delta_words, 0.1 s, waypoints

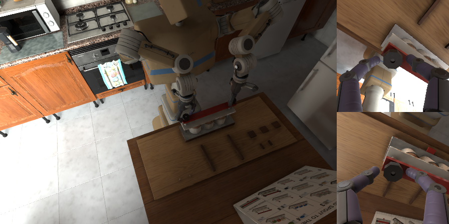R 31 768 503, 0 100 0, 76 0 66, 47, tips 0 -32 146, 0 31 147. L 271 767 592, 0 100 -1, -52 -1 -85, 45, tips 0 31 146, 0 -31 146. Base. Camera 963, -6 82 57, 100 7 0

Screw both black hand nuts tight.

R right 0 ccw 38 close 1t500500500i500500500 L right 0 ccw 38 close 1t500500500i500500500 B500500500
